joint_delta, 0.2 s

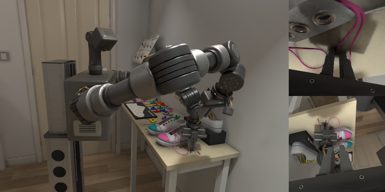R joints 125 41 -110 90 -67 54 47, 521 -223 261, -15 55 -82, -96 -26 0, 12. L joints 106 -16 -122 68 -61 27 -104, 546 -63 12, 0 0 -100, 98 -18 0, 12. Torso joints 609. Base. Camera 228 -906 507, 7 97 -25, 100 -6 4

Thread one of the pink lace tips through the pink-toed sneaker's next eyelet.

R500500499499500500499500 L499499499498501500500488 B500500500
